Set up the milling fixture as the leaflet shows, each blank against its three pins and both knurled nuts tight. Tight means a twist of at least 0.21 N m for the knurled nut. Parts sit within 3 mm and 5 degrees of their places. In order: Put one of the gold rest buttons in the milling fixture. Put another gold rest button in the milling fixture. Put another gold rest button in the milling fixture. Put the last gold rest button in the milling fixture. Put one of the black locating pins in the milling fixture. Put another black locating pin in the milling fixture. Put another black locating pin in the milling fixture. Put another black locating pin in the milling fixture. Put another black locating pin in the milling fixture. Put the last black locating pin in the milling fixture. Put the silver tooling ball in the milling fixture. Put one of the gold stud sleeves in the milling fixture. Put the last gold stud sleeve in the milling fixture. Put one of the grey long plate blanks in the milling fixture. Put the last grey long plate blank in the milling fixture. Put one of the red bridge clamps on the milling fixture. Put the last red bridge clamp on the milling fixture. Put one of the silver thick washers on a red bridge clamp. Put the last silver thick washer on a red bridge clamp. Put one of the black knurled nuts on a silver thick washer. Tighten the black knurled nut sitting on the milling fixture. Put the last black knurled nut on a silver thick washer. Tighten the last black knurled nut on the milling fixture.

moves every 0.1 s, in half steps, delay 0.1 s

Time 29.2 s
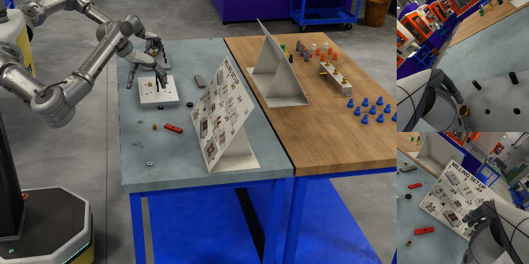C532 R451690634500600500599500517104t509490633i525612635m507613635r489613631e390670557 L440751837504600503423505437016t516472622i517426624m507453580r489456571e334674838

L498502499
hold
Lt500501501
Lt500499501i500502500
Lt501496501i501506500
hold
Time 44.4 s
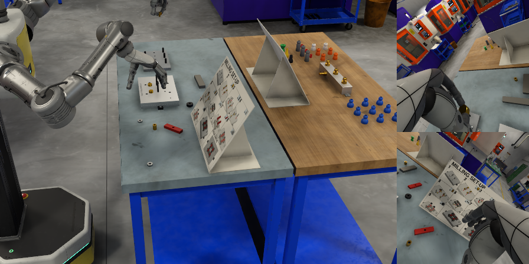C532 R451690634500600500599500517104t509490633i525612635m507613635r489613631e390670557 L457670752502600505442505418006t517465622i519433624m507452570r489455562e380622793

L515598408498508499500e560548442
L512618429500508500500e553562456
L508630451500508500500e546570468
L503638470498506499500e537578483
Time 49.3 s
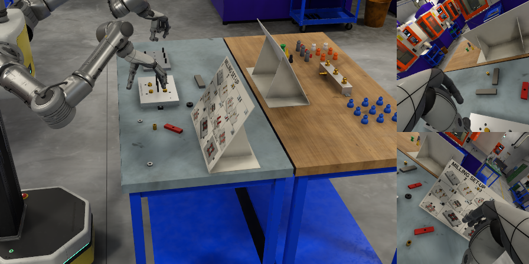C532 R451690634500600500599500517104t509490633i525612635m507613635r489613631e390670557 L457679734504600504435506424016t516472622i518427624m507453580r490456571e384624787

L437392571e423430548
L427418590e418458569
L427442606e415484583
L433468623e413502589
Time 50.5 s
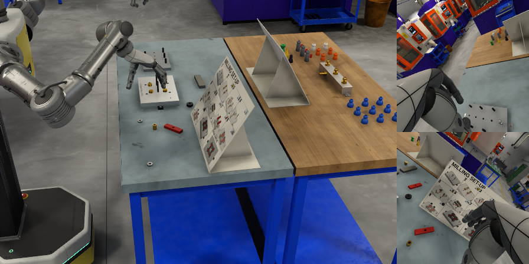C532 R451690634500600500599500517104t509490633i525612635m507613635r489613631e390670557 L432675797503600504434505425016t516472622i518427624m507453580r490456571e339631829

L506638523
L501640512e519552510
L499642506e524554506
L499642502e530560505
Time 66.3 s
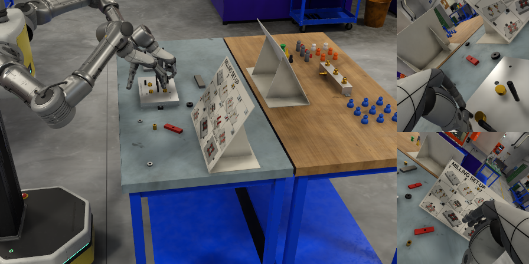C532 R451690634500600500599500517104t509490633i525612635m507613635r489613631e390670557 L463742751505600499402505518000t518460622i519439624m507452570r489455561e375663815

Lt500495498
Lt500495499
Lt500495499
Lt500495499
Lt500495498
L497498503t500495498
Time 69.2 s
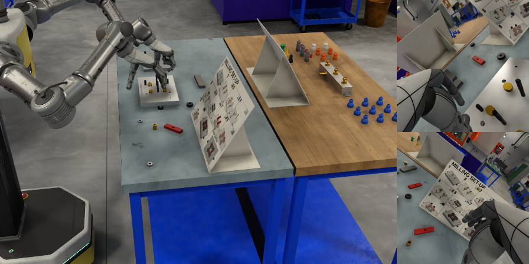C532 R451690634500600500599500517104t509490633i525612635m507613635r489613631e390670557 L458732761505600499401506514009t517468622i518430624m507453575r489456567e363654823

L437488631500468500500e410488553
L438496633500464502500m499500502e414492544
L439502630500464502500r500500501e416492537
L439510630500466502500m500500501e423494529
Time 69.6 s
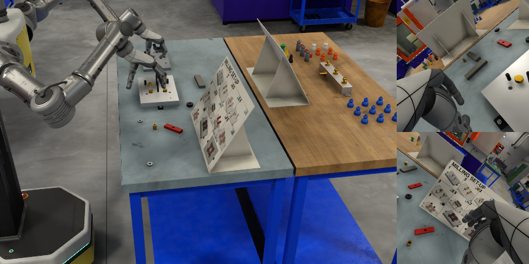C532 R451690634500600500599500517104t509490633i525612635m507613635r489613631e390670557 L446730789506600500401506491010t517468622i518430624m507453579r490457570e344651833

L439516628500468502500
L444526617500474500500
L453534596502482500500
L469540565502490500500
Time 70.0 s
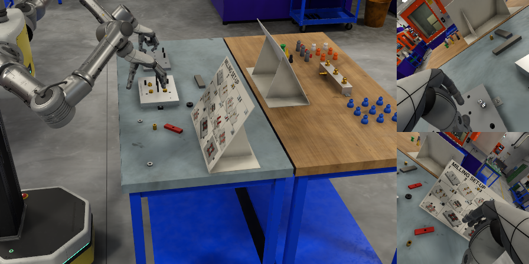C532 R451690634500600500599500517104t509490633i525612635m507613635r489613631e390670557 L434735814506600501405506470010t517468622i518430624m507453580r490457571e329652838

L483544533
L494536510
L498516500
L498502499
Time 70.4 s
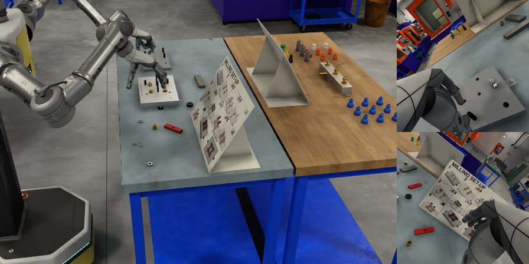C532 R451690634500600500599500517104t509490633i525612635m507613635r489613631e390670557 L431743821505600502406506467010t517468622i518430624m507453580r490457571e328655839

hold
hold
hold
hold
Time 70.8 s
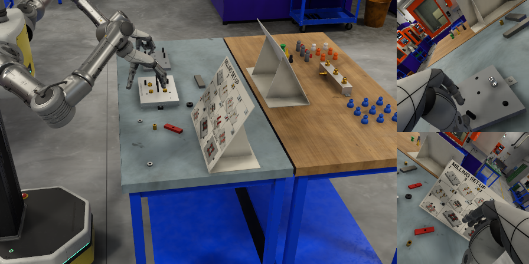C532 R451690634500600500599500517104t509490633i525612635m507613635r489613631e390670557 L431743821505600502406506467010t517468622i518430624m507453580r490457571e328655839

L500498498
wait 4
Le499518502
Le491534506
Le489542507
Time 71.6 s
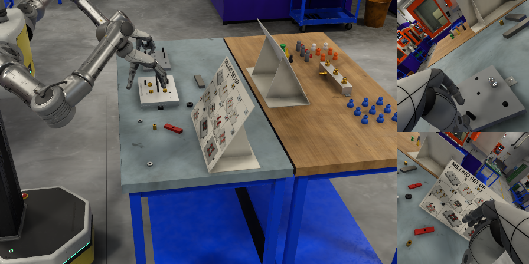C532 R451690634500600500599500517104t509490633i525612635m507613635r489613631e390670557 L431743820505600502406506467010t517468622i518430624m507453580r490457571e327658840

Le489544507
L498498499e491546504
Re507506502 Le493546504
Le493548504
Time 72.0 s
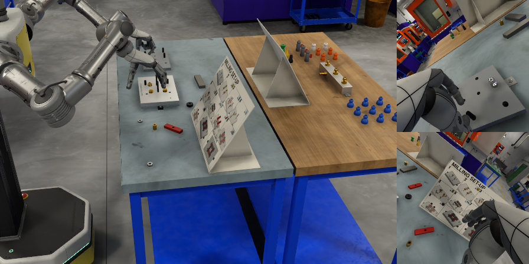C532 R451690634500600500599500517104t509490633i525612635m507613635r489613631e390671557 L431743820505600502406506467010t517468622i518430624m507453580r490457571e323667841

Le490552500
Le492558500
Le493564498
Le493566496
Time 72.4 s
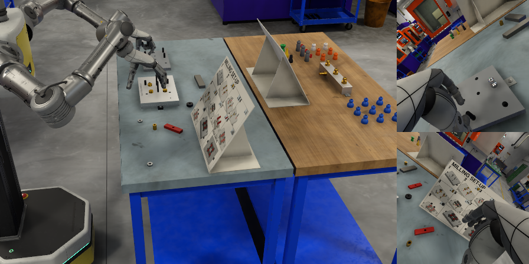C532 R451690634500600500599500517104t509490633i525612635m507613635r489613631e390671557 L431743820505600501406506467010t517468622i518430624m507453580r490457571e321678841

hold
hold
hold
L498500499
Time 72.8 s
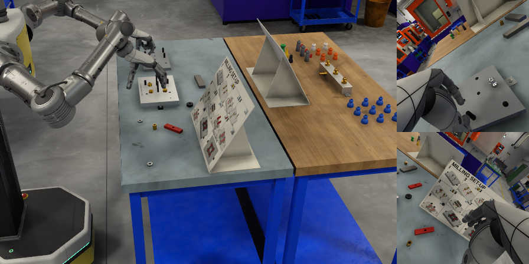C532 R451690634500600500599500517104t509490633i525612635m507613635r489613631e390670557 L431743821505600502406506467010t517468622i518430624m507453580r490457571e320683841

L498512499
L498522499500500502500
L498522499
L498514499
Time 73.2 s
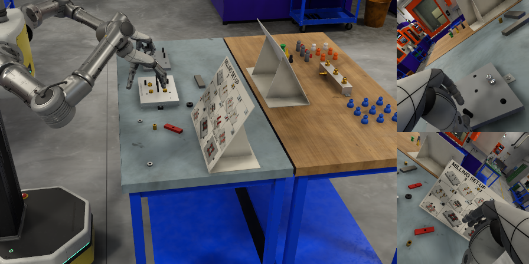C532 R451690634500600500599500517104t509490633i525612635m507613635r489613631e390670557 L431746820504600502406505467010t517468622i518430624m507453580r490457571e320685840

L498506499
hold
hold
Lt500497500i500504500
L500500500t501495500i501506500
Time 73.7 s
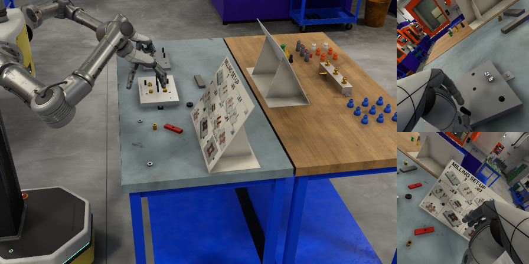C532 R451690634500600500599500517104t509490633i525612635m507613635r489613631e390670557 L431747820505600502406505467010t517468622i518430624m507453580r490457571e320685840

hold
Lt501495500i501506500
L498498499t501495500i500506500
Lt501495500i500506500
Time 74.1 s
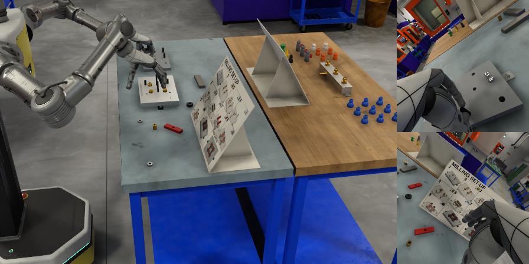C532 R451690634500600500599500517104t509490633i525612635m507613635r489613631e390670557 L431748820505600502406505467001t518462622i519437624m507453580r490457571e320686840

Lt500499500i500502499
Lt500497498i501504497m500500499r500500499
Lt500495498i501505497m500500496r500500497
Li501506497
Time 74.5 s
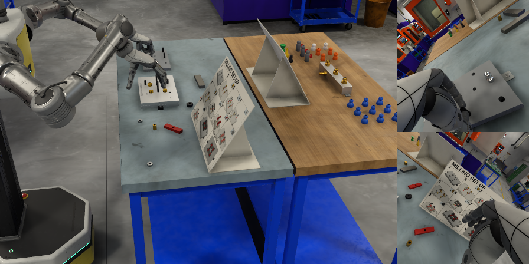C532 R451690634500600500599500517104t509490633i525612635m507613635r489613631e390670557 L431748820505600502406505467000t518461622i519439624m507453579r490457570e320686840

L498492499m500500496r500500497
L498482499m500500497r500500497
L499468496t500495498i501505498m500500497r500500497
L500456490t500495498m500500497r500500497
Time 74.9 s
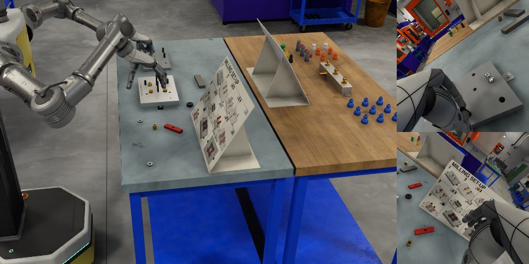C532 R451690634500600500599500517104t509490633i525612635m507613635r489613631e390670557 L431746820505600502406505467000t518461622i519439624m507453574r490457566e320684840

L500448467500502500500
L504444433500504500500t500495499m500500497r500499498
L510448397500508500500
L512458373500512500500
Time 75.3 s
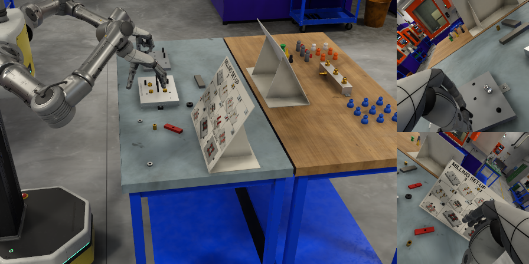C532 R451690634500600500599500517104t509490633i525612635m507613635r489613631e390670557 L432735811505600502405505469000t518461622i519439624m507453571r490456563e325682840

L513468361500516500500m500499499r499499499
L512476357500518500500
L512484355498518500500
L514488355498520500500e597536451
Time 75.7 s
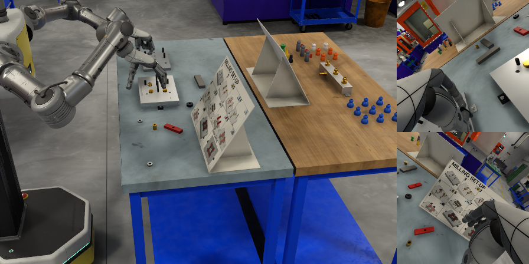C532 R451690634500600500599500517104t509490633i525612635m507613635r489613631e390670557 L435729782506600502402506480000t518461622i519439624m507452569r489455562e342691833

L514494356500520500500e598532445
L512498357500520500500e597534435
L512506355498518500500e597536425
L513510359498516500500
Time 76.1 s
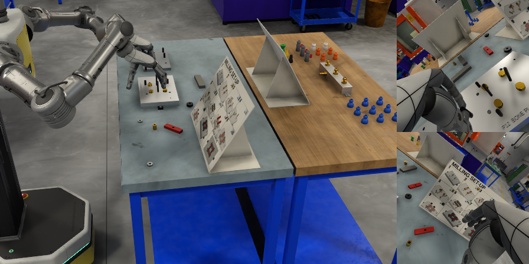C532 R451690634500600500599500517104t509490633i525612635m507613635r489613631e390670557 L438729751505600501400505494000t518461622i519439624m507452569r489455562e362697820

L510518374498512500500
L508522397
L504528431500504498500
L502532465500502498500
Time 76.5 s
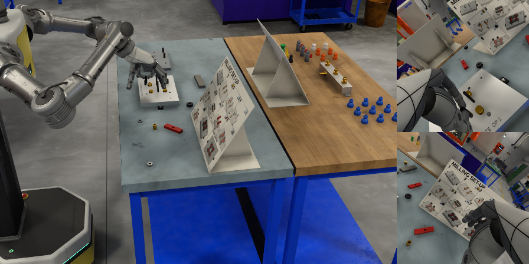C532 R451690634500600500599500517104t509490633i525612635m507613635r489613631e390670557 L441733726505600500400505501000t518461622i519439624m507452569r489455562e375704805

L497528488
L498514499
L498502500
hold
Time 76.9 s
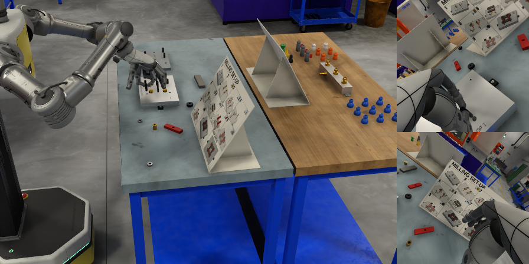C532 R451690634500600500599500517104t509490633i525612635m507613635r489613631e390670557 L441738723505600500400505502000t518461622i519439624m507452569r489455562e375707803

hold
hold
L497498503
L495498505
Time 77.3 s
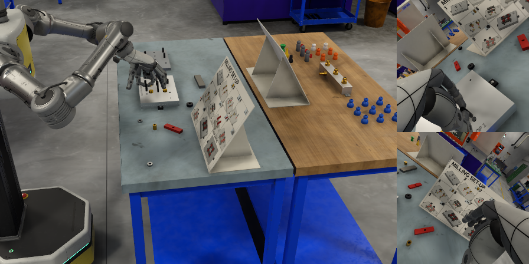C532 R451690634500600500599500517104t509490633i525612635m507613635r489613631e390670557 L441738723505600500400505502000t518461622i519439624m507452569r489455562e375707803

hold
hold
hold
L499506502
L499514504
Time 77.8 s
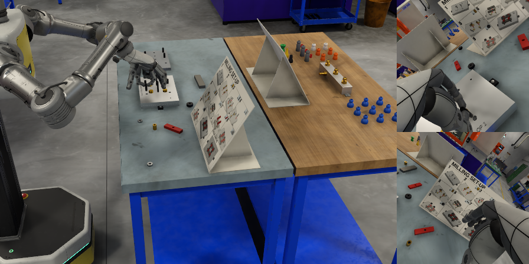C532 R451690634500600500599500517104t509490633i525612635m507613635r489613631e390670557 L441738724505600500400505502000t518461622i519439624m507452569r489455562e375707804

L499516504
L499512502
L498506500e501498498
L498504500
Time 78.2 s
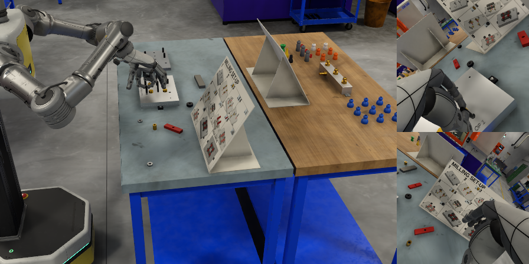C532 R451690634500600500599500517104t509490633i525612635m507613635r489613631e390670557 L441741724505600500400505502000t518461622i519439624m507452569r489455562e374709804

L499504502
L497508503
hold
L498500500
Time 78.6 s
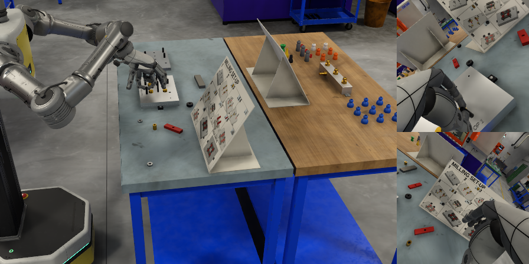C532 R451690634500600500599500517104t509490633i525612635m507613635r489613631e390670557 L441743724505600500400505502000t518461622i519439624m507452569r489455562e373709804

hold
Lt500495498
hold
L499500502
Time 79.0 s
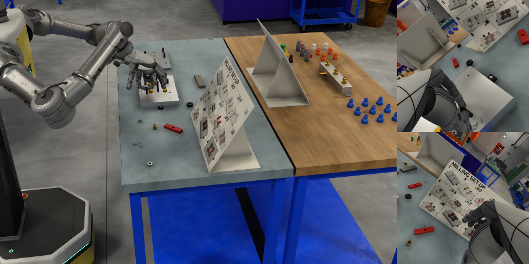C532 R451690634500600500599500517104t509490633i525612635m507613635r489613631e390670557 L441743724505600500400505502000t518461622i519439624m507452569r489455562e374709804

L499504502
hold
L496500501
hold
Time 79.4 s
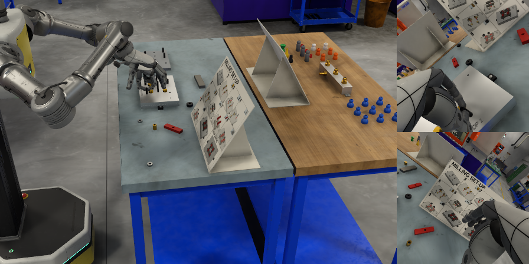C532 R451690634500600500599500517104t509490633i525612635m507613635r489613631e390670557 L441743724505600500400505502000t518461622i519439624m507452569r489455562e373709804

hold
L498504500t500496499i500503499
L498510500t500499500i500501500
L499508502t500501500i500499500
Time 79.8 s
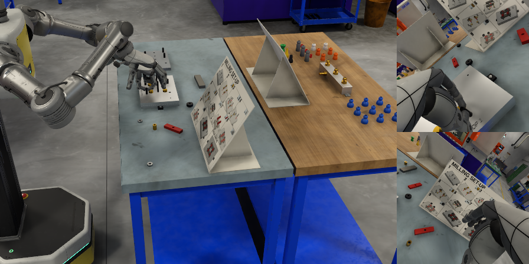C532 R451690634500600500599500517104t509490633i525612635m507613635r489613631e390670557 L441744724505600500400505502000t518461622i519439624m507452569r489455562e373710804

L497500503
L497480503i500499499
L497458505t500501500
L500434518t500503500i500497500
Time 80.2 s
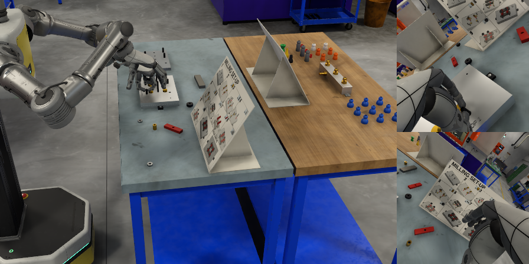C532 R451690634500600500599500517104t509490633i525612635m507613635r489613631e390670557 L441742724505600500400505502001t518462622i519437624m507452569r489455562e374709804

L503422538500498500500t499507500i499493500m500501503r500501503e504446526
L506426577500492500500t499506500m500501506r500501505e485442547
L510436609500488500500t499503500m500500507r500501506e462446563
L513454629500484502500m499500507r501501505e448454566
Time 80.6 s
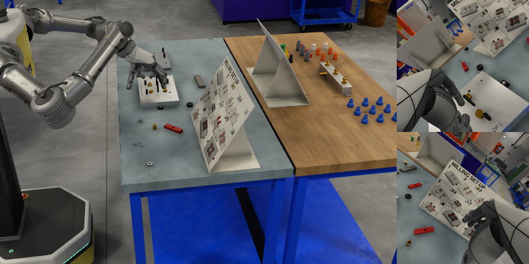C532 R451690634500600500599500517104t509490633i525612635m507613635r489613631e390670557 L442728735506600500400506498010t517468622i518431624m507453574r489456566e370698814

L515466636500482502500r501501504e441460562
L515478638500480500500e438468556
L515482638500478500500m500500501e440468550
L513492637502476500500m500500501
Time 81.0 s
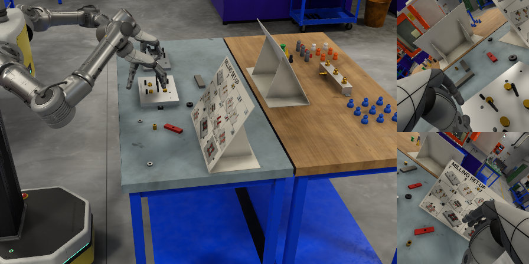C532 R451690634500600500599500517104t509490633i525612635m507613635r489613631e390670557 L446722764505600500401505485010t517468622i518430624m506453579r490457571e357690826

L513496639502476500500
L513504637502476500500
L515508638501476498500
L515516636501478498500
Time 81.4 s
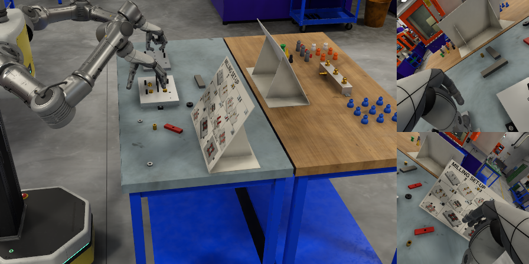C532 R451690634500600500599500517104t509490633i525612635m507613635r489613631e390670557 L449722793504600501405505468010t517468622i518430624m506453580r490457571e346686832

L514524634502478500500e472492513
L513536631500480500500
L512546623501484498500
L509560597501490498500
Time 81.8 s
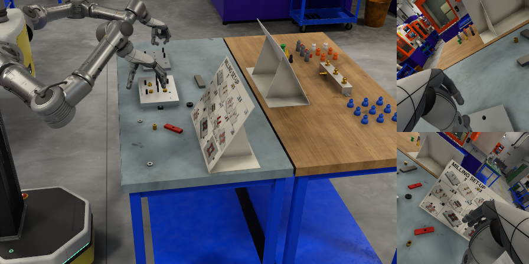C532 R451690634500600500599500517104t509490633i525612635m507613635r489613631e390670557 L453728821504600501411504455010t517468622i518430624m506453580r490457571e341686835

L506564566
L502562533502498500500
L500550510
L500528498
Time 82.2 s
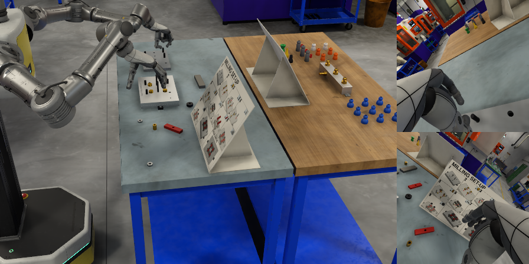C532 R451690634500600500599500517104t509490633i525612635m507613635r489613631e390670557 L454740834504600502413504452010t517468622i518430624m506453580r490457571e340691834

hold
hold
L497500497
L497502497
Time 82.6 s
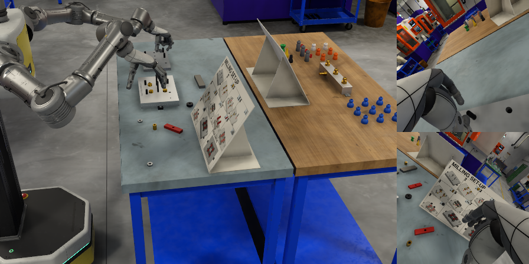C532 R451690634500600500599500517104t509490633i525612635m507613635r489613631e390670557 L454743834504600503413505451010t517468622i518430624m506453580r490457571e340692834

L499512496
L499522494
L497524495
L498516499
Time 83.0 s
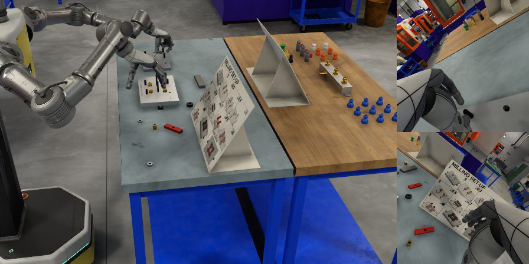C532 R451690634500600500599500517104t509490633i525612635m507613635r489613631e390670557 L454746833504600502413505452010t517468622i518430624m506453580r490457571e340695833

hold
hold
L498498499
hold
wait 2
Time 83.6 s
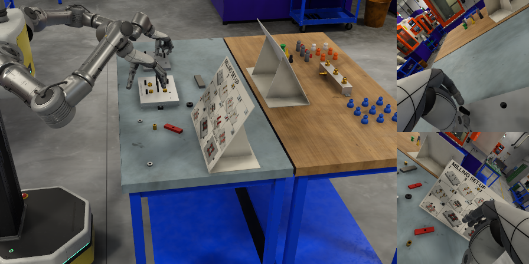C532 R451690634500600500599500517104t509490633i525612635m507613635r489613631e390670557 L454748833504600503413505451010t517468622i518430624m506453580r490457571e340695833

L500498498
L499498496
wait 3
Lt500496500i500504500
L498496500t501495500i501505500
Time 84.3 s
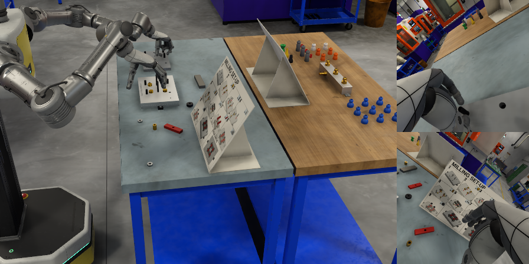C532 R451690634500600500599500517104t509490633i525612635m507613635r489613631e390670557 L454748832504600503413505451009t517468622i518430624m506453580r490457571e341695833

Lt501495500i501505500
Lt501495500i501506500
Lt501495500i500505500
Lt501495500i500506500
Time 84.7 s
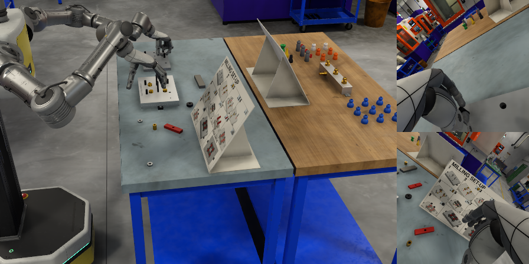C532 R451690634500600500599500517104t509490633i525612635m507613635r489613631e390670557 L454748833504600503413505451000t518461622i519437624m506453580r490457571e341695833

Lt501495500i500503500
Lt500498499i500504498
Lt500498498m500500497r500499498
Lr500500497
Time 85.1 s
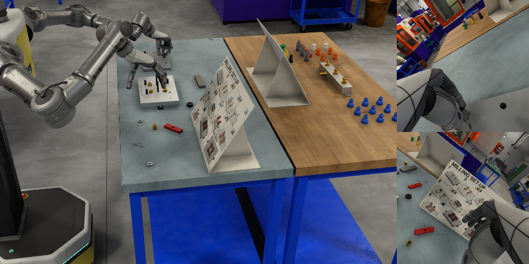C532 R451690634500600500599500517104t509490633i525612635m507613635r489613631e390670557 L454748833504600503413505451000t518460622i519438624m507453579r490457570e341695833

L498492499m500500497r500500497
L498482499m500500497r500500497
L497468497
L499456494t500497499m500499498r500499498
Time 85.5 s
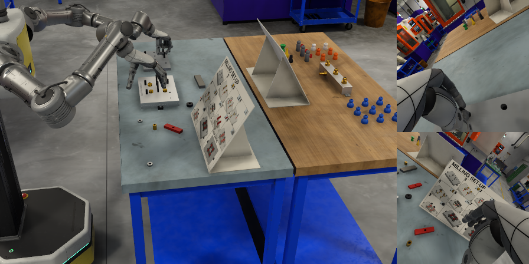C532 R451690634500600500599500517104t509490633i525612635m507613635r489613631e390670557 L454745832504600503413505451000t518460622i519439624m507453575r490456566e340694833

L502444475t500497499m500499498e513474501
L503436446t500497499e524476496
L509434411t500496499r499499499e536482489
L513442384t500496499i501504498m500500499
